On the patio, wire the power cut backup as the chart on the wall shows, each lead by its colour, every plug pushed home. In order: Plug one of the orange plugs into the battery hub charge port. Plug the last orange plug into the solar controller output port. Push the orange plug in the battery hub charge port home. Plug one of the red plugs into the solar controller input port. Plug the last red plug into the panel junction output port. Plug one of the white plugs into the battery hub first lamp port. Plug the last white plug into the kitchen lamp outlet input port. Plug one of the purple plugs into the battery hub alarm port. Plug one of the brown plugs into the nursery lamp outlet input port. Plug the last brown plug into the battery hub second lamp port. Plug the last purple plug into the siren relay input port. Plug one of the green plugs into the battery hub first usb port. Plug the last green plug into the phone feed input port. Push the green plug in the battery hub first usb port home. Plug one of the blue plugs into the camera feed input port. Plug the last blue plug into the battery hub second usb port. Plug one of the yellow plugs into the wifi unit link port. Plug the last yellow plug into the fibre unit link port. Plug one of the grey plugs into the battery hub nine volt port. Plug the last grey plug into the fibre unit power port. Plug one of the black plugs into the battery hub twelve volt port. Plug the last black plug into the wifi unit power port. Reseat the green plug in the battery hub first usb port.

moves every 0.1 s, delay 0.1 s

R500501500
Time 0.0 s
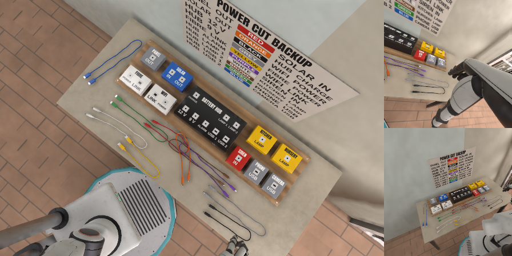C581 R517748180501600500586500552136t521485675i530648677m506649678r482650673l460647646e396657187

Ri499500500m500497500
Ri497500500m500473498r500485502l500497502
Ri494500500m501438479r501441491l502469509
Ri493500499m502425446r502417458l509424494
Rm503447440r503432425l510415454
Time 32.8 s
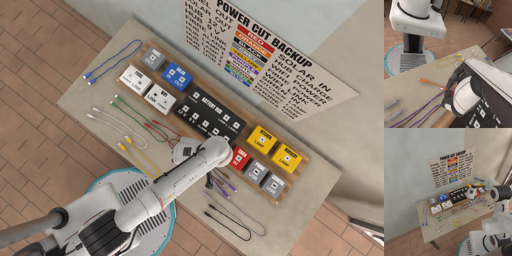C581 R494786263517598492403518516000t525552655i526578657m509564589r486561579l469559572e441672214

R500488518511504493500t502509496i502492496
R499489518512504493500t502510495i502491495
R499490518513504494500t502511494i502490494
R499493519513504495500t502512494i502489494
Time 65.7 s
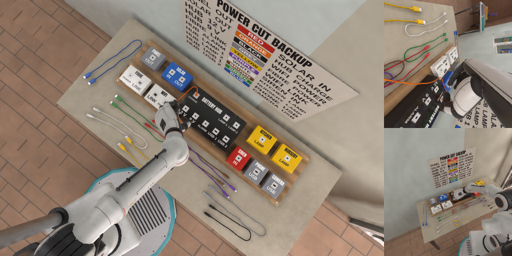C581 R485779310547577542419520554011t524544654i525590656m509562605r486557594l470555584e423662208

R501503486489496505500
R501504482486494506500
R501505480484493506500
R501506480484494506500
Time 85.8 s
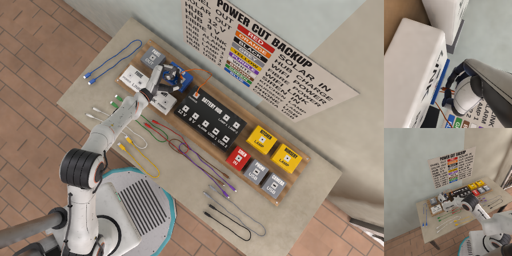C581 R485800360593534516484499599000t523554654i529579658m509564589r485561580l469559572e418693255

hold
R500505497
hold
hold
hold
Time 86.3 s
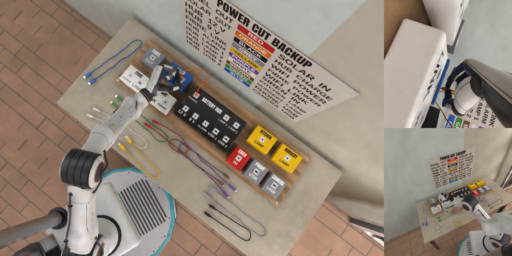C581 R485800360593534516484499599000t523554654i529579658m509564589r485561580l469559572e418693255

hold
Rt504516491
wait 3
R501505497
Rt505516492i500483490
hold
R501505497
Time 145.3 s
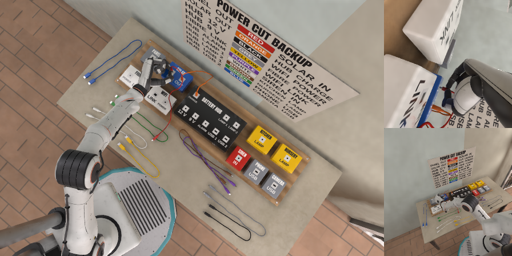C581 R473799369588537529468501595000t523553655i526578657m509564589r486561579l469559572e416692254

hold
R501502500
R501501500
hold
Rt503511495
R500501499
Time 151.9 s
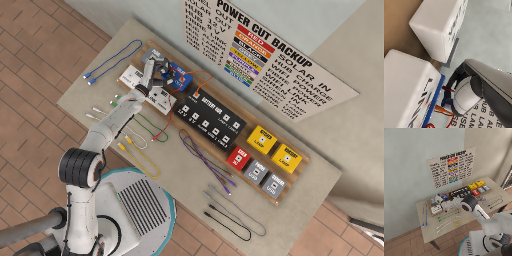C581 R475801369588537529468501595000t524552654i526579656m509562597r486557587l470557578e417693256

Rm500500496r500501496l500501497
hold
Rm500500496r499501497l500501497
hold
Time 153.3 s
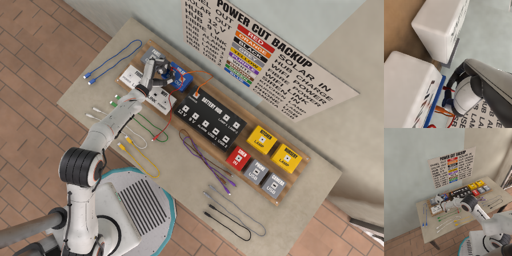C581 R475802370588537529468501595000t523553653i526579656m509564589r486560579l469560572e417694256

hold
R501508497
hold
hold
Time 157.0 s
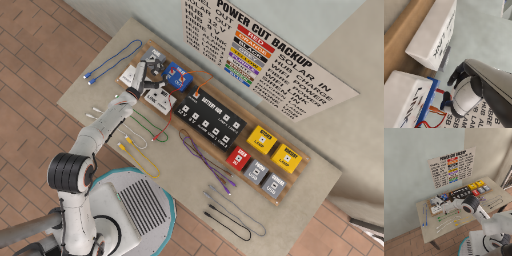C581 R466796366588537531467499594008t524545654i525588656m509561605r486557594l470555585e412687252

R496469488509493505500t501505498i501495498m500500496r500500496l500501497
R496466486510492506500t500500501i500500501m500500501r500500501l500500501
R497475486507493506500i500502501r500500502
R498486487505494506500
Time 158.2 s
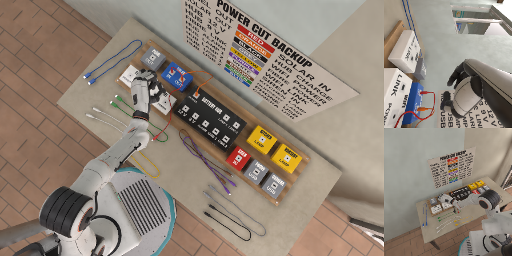C581 R461777349560548563447465577008t525546655i525588657m509562605r486557594l470555585e420670228

R500501482500494510500
R500502479500493512500
R500502480499493512500
R501502484498494510500
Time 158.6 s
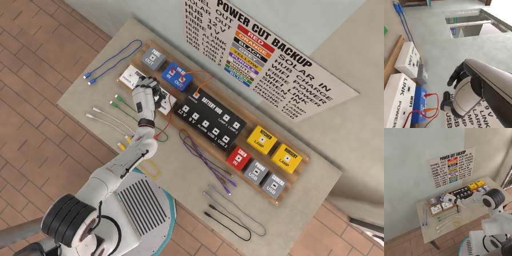C581 R460778342547556568446457572008t525546655i525588657m509562605r486557594l470555585e423668223

R501502486498495508500
R501502486498495508500
R500502483496493510500
R500502478494491513500
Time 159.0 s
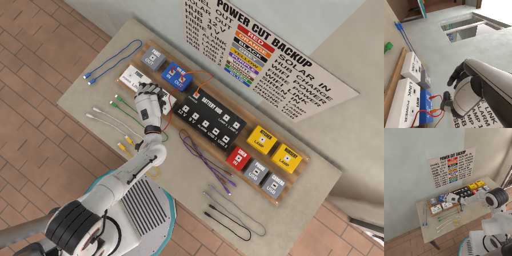C581 R459778335533563570446452569008t525546655i525588657m509562605r486557594l470555585e426667220

R501502477493491513500
R501503479492491512500
R500503480490490511500
R500503479489490510500
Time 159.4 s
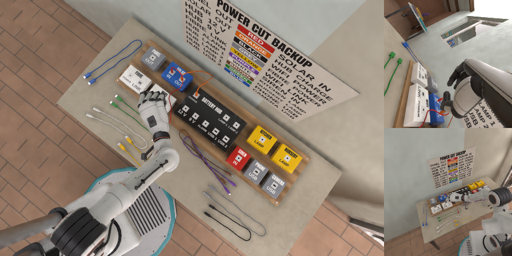C581 R458779326511574567446448566008t525546655i525588657m509562605r486557594l470555585e430667216

R500504479487490509500
R500507479486490508500
R500510479486492507500
R500514479485493506500
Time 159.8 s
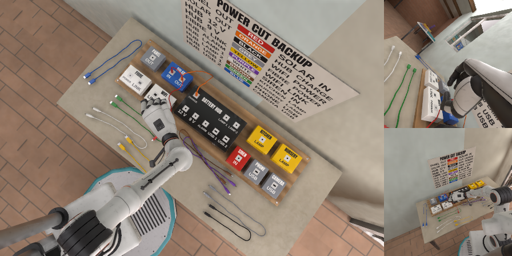C581 R457781316492584553443453567008t525546655i525588657m509562605r486557594l470555585e433668215

R500517480484493506500
R501520481484494505500
R501520481484494504500
R500519482484495503500
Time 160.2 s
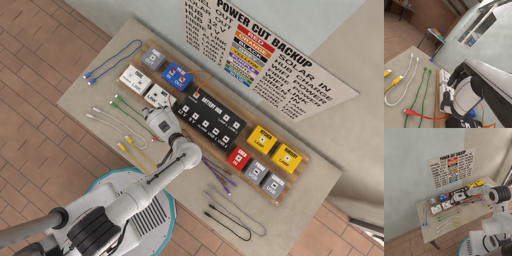C581 R456789306480593531439463570008t525546655i525588657m509562605r486557594l470555585e437671217

R500519482483495502500
R499520482483494501500
R499520482483494501500
R499519482483495500500
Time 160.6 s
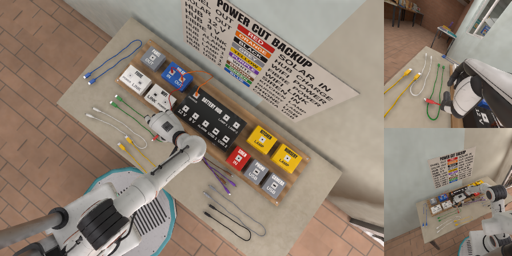C581 R456797297474596506435478573008t525546655i525588657m509562605r486557594l470555585e441675221

R500517485485496499500
R500514488488496499500
R500511490491497499500
R499507494494498499500
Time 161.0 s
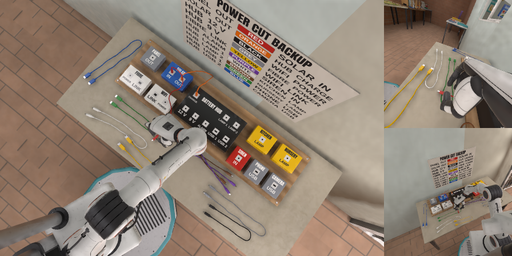C581 R456804289474595483430494571008t525546655i525588657m509562605r486557594l470555585e444679226

R499504496497499499500
hold
hold
hold
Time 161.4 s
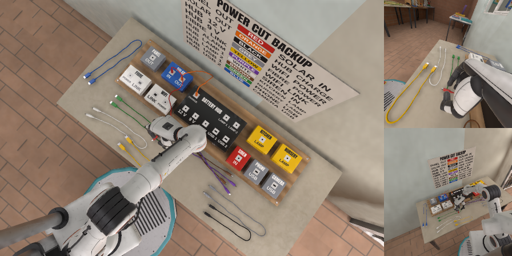C581 R456806287475594477429499570008t525546655i525588657m509562605r486557594l470555585e444680228

hold
hold
R499502500
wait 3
R500502500i500499500
R500504501
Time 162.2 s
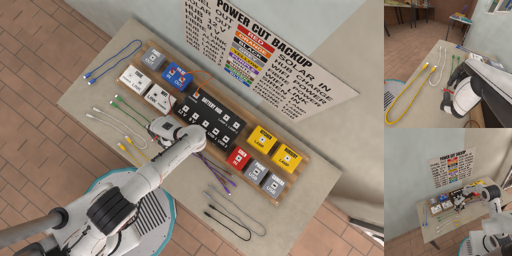C581 R456806287476594477429499570008t525546655i525588657m509562605r486557594l470555585e444680228

R499507502500499500500
R498509503
R498511504500499500500
R497513505
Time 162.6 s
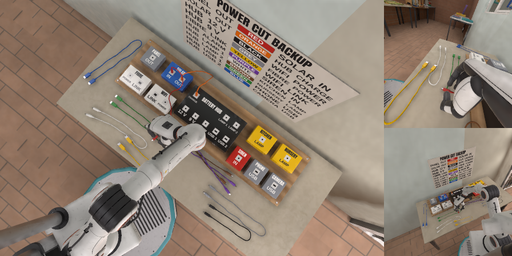C581 R455809289476594476428499569008t525546654i525588657m509562605r486557594l470555585e445682229

R496514505500499500500
R496513505
R498511505500499499500
R498510503
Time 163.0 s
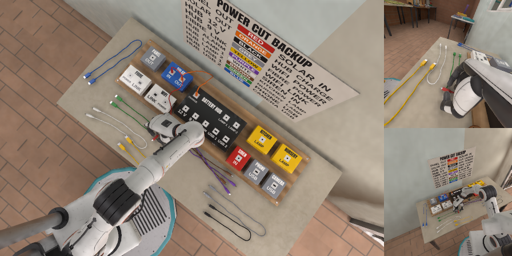C581 R454814291476594476427499568008t525546654i525588657m509562605r486557594l470555585e446685233

R499507502
R499505501501500500500
hold
hold
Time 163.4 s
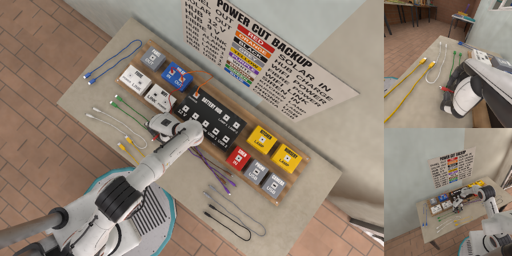C581 R454817292477594476427499568008t525546654i525588657m509562605r486557594l470555585e446687234

hold
R500502500
hold
R500502499
R500502499
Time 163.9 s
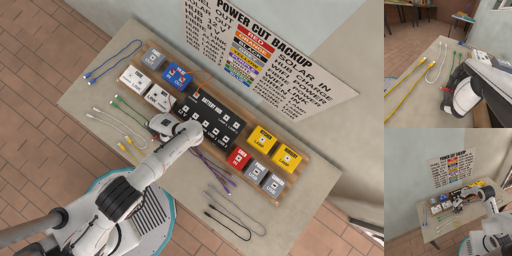C581 R454817292477594476427499568008t525546654i525588657m509562605r486557594l470555585e446687235

hold
R500502500
R500503499
hold
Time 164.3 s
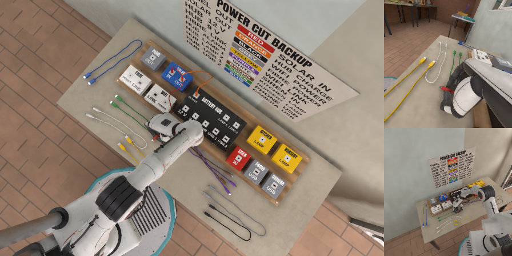C581 R454817292477594476427499568008t525546654i525588657m509562605r486557594l470555585e447687235

hold
hold
hold
hold
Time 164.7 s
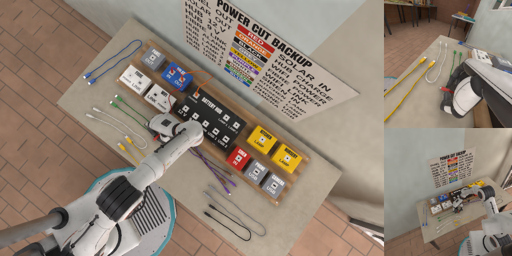C581 R454818292477594476427499568008t525546654i525588657m509562605r486557594l470555585e447687235

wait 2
R500502500
hold
R499502499
hold
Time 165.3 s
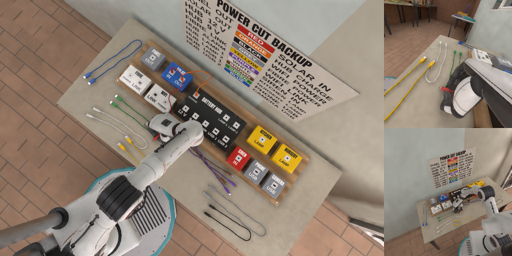C581 R454818292477594476427499568008t525546654i525588657m509562605r486557594l470555585e447687235

R500502499
hold
R500502500
hold
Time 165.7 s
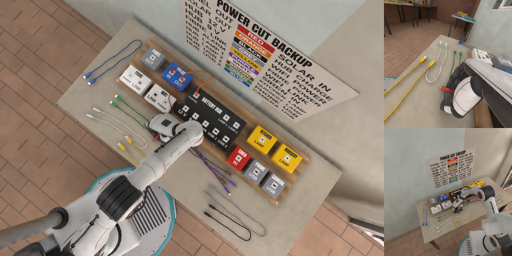C581 R454818292477594476427499568008t525546654i525588657m509562605r486557594l470555585e447687235

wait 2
Rt500504500i500495500
Rt500505500
Ri500495500
Rt500503500i501495500
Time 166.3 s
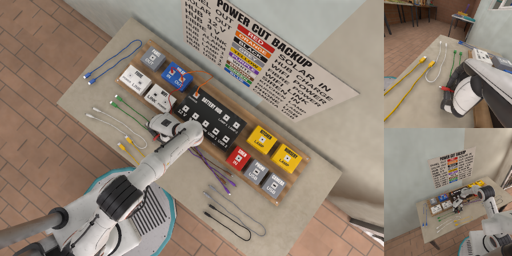C581 R454818292477594476427499568003t525549654i525584657m509562605r486557594l470555585e447688235

Rt500502500i501495500
Rt500498500i500499499
R500502499t500501499i500498498m500500499r500500499l500500499
Rt501505497i501495497m500500496r500500496l501500496
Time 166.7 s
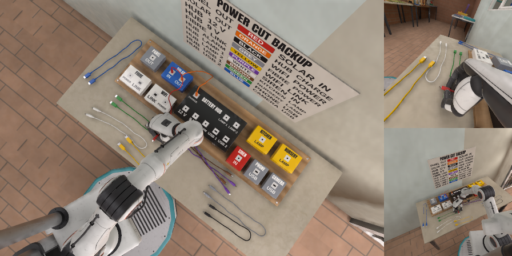C581 R454818292477594476427499568000t525550655i526581657m509562605r486557594l470555585e447688235

Rt501507497i501494497m500500495
R500502500m500500495r500500496l501501496
Rt501507497i501494497m500500495r500500496l501501496
R500502499m500500496r500500496
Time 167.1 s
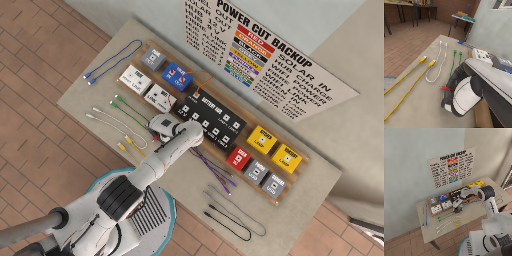C581 R454819292477594476427499568000t525551654i526579656m509562600r486557590l470556581e447688235

Ri501494498m500500496r500501496l500501497
R500502499m500500496r500501496l500501497
Rm500500496r499501496l500501497
Rm500500496r499501496l500501497
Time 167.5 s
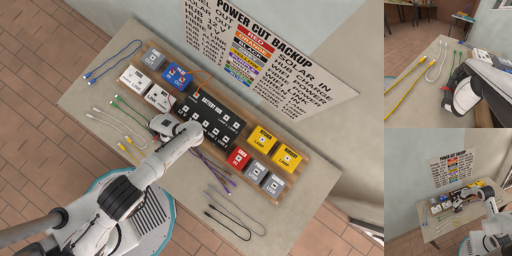C581 R454819292477594476427499568000t525552653i526579656m509562594r486558585l470557576e447688235

R499502499
Rt501506498m500502498r500502498l500501498
Ri501493496m500502498r500502498
hold
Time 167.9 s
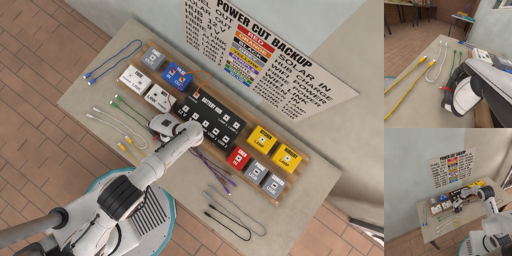C581 R454819292477594476427499568000t525552653i526579657m509562590r486559581l469559573e447688235

hold
hold
hold
R500502500
hold
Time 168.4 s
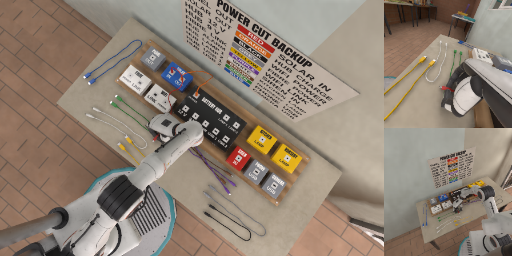C581 R454819292477594476427499568000t525552653i526579656m509564589r486560580l469559572e447688235

hold
hold
hold
R500499499t500507498i501492497r499501499
R500498499t501508497i502492496
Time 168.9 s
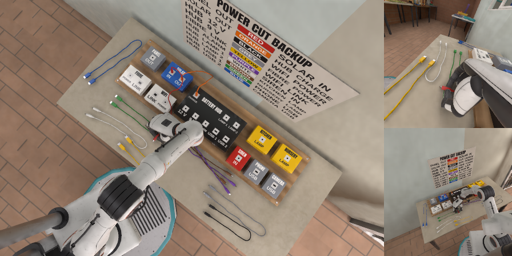C581 R454819292477594476427499568000t525552653i526579656m509564589r486560580l469559572e447688235

R500496499
R500493499
R500491500
R499491500
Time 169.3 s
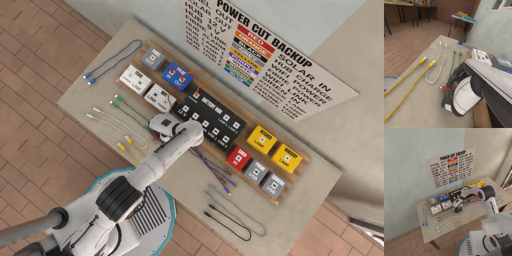C581 R454817292477594476427499568000t524552654i527579657m509564589r485561579l469559572e446687234

R499489500
R500487499
R501487499
R500488499
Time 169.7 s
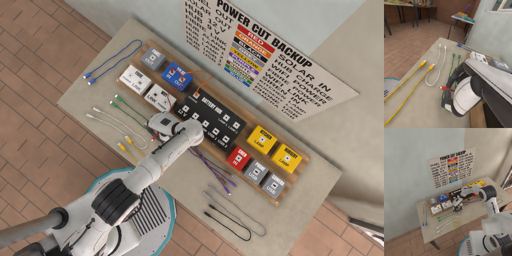C581 R454811292477594476427499568000t524552654i527579657m509564589r485561579l469559572e445684233

R500489499
R499492499
R500496500
hold
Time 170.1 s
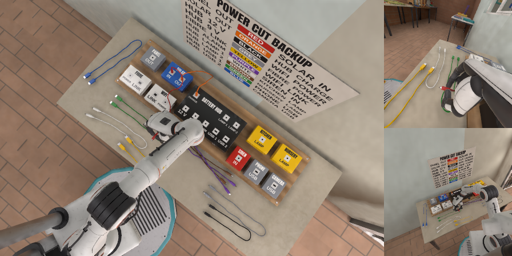C581 R454806292477594476427499568000t524552654i527579657m509564589r485561579l469559572e443682231

hold
hold
R500498500502500500500
R500495502504501500500
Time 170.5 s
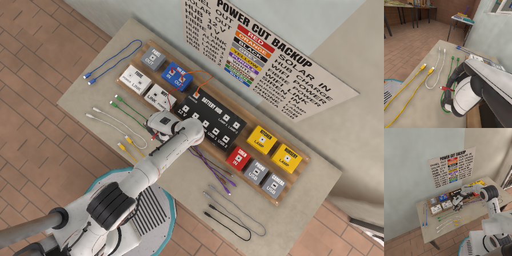C581 R454806292477594476427499568000t524552654i527579657m509564589r485561579l469559572e443682231

R501490505507503500500
R501487507510504500500
R501483508512505500500
R500482509513505500500
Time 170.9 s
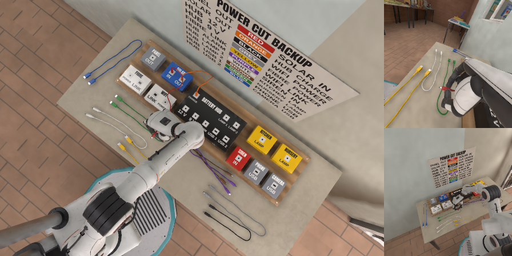C581 R454801295476596486429492570000t524552654i527579657m509564589r485561579l469559572e441678227

R501481510514505499500
R501480510515506498500
R501480510515506498500
R501479510515506497500
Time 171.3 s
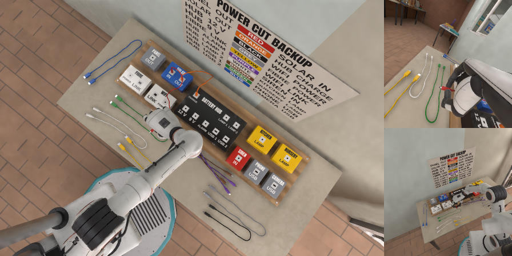C581 R455793301478597509435479573000t524552654i527579657m509564589r485561579l469559572e437672220

R502479511514506496500
R501478511514506496500
R501479511513505495500
R500480510512505495500
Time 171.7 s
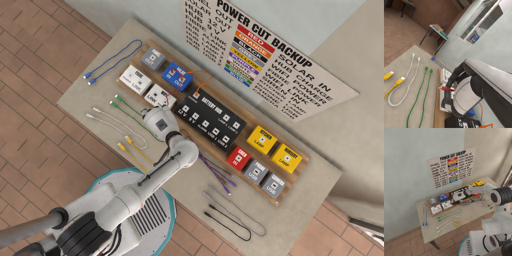C581 R456783307485594531440467572000t524552654i527579656m509564589r485561579l469559572e431667213

R499479512513505494500
R500478514513505493500
R500479517513505493500
R501481520513506492500
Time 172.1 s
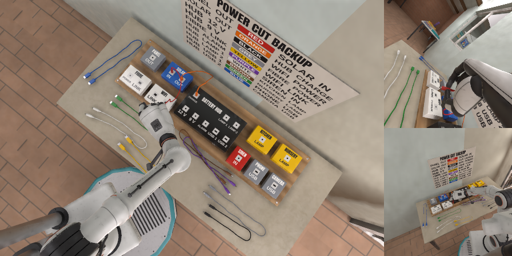C581 R457773313497587549441459570000t524552654i527579656m509564589r485561579l469559572e425663208

R502482523512506492500t503508497
R503483525511505492500
R503485525510504491500
R501486525510505491500
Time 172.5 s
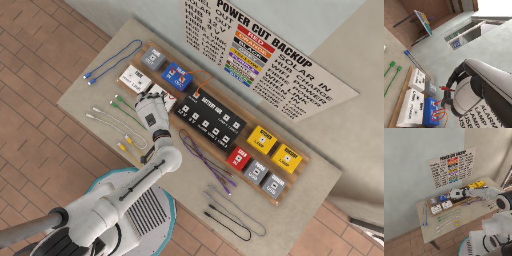C581 R458764324511577563442454567000t525552654i527579656m509564589r485561579l469559572e421661206

R501486526510505491500
R502486526509505491500
R502485527509506491500
R501485528508506491500
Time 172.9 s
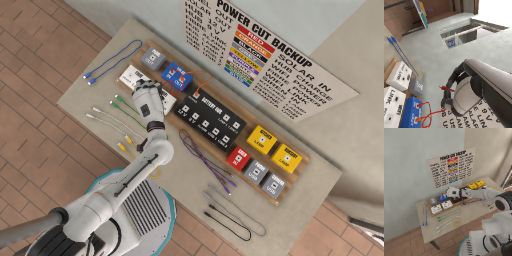C581 R460756336526566570441453566000t526552654i527579656m509564589r485561579l469559572e419661208

R500484528507506491500
R501484527507505491500
R501485526506505492500
R502487526505506492500
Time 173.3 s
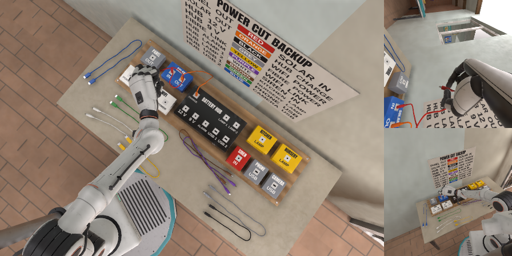C581 R461749348540554574440454566000t526552654i527579656m509564589r485561579l469559572e417662211

R501486528505506492500
R501487529505506492500
R500490530504507492500
R499495532502507493500
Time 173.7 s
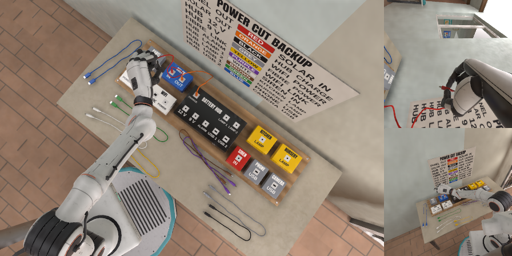C581 R463742360552545573442457569000t526552654i527579656m509564589r485561579l469559572e416664216

R498500533501507493500
R498503533500508493500
R497505532499508494500
R497506531498507495500
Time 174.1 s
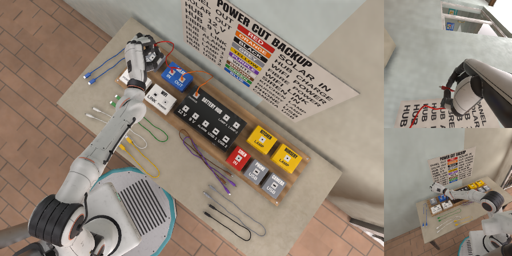C581 R463741375565538566446462575000t526552654i527579656m509564589r485561579l469559572e415668226

R497507532498506495500
R496508532498506496500
R495512528497505497500
R495517523496504498500
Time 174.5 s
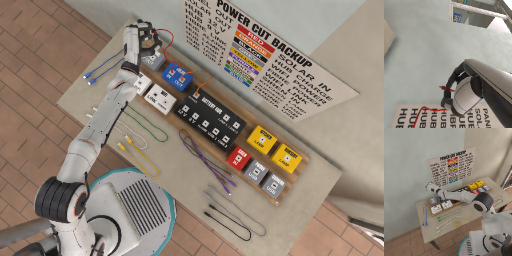C581 R463743388573537557452469582000t526552654i527579656m509564589r485561579l469559572e414674237

R494523518495503499500
R494527512495502499500
R494529508495501500500
R495529506494501500500
